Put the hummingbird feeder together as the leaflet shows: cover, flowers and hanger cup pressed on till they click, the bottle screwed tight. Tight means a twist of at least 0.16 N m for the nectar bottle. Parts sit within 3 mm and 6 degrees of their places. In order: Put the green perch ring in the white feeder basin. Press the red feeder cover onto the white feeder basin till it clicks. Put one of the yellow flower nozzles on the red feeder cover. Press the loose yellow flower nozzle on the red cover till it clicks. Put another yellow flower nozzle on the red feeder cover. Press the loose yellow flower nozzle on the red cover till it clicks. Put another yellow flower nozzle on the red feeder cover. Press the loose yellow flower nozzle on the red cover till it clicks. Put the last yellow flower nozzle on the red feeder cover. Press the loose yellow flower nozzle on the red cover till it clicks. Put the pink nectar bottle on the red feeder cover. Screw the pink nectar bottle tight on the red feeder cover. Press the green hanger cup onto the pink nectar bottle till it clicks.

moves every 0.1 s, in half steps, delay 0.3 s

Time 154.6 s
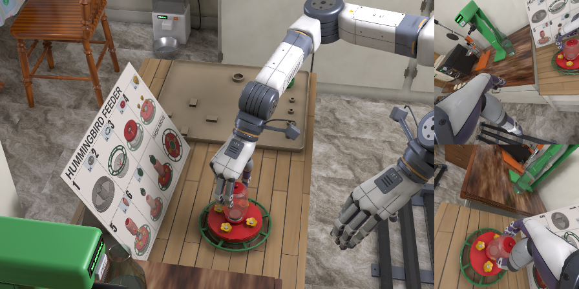C541 R515743490501600500433501426051t514512625i524578625m506578625r490543556l478541551e570681579 L572703432500600499594500535096t515512623i521394624m504394625r487393622l472396602e624653362

R499512502501596498500t503526495i498488498
R499510502501596498500
R498510504503598499500
R499510502503596499500
R499510502503598499500
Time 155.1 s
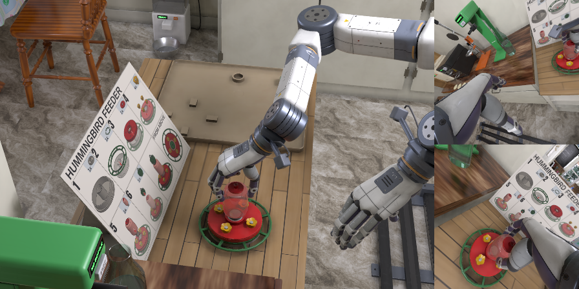C541 R515743490500600498400500503051t515512624i524578625m506578625r490543556l478541551e566685572 L572703432500600499594500535096t515512623i521394624m504394625r487393622l472396602e624653362

R501510503501598498500
R501510503501596498500
R502512501501594498500
R502510501503586499500
R500510500503574499500
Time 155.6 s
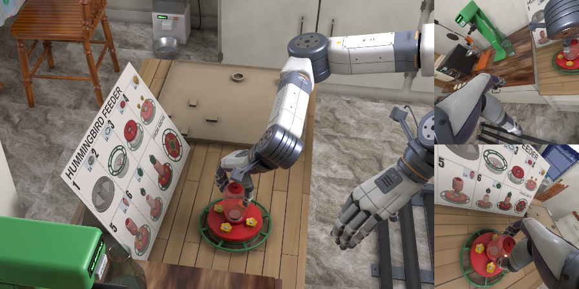C541 R515743490499600498438501579051t515512624i523577625m506577625r490543556l478541551e559692552 L572703432500600499594500535096t515512623i521394624m504394625r487393622l472396602e624653362

R499508502501550498500
hold
hold
R499504502499500497500t503522497i499490499m500490498e497486496
R497500501500500496500t501509499i500496499m500496499e497480496
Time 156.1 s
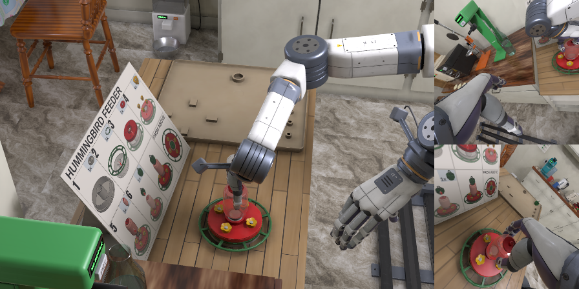C541 R516743490498600500494500600051t515512624i524578625m506578625r490543556l478541551e555685537 L572703432500600499594500535096t515512623i521394624m504394625r487393622l472396602e624653362

R497500501500496496500t500499500i500501500m500501500e496478498
R497500501501490498500t499498500i500503500m500503500e498480504
R497500501500470500500t500496500i500505500m500505500e498464513
R500500500500446500500t500493500i500509500m500510500r500498504l500500502e499454524
R500500500500422500500t500495500i500507500m500508500r500499503l500499503
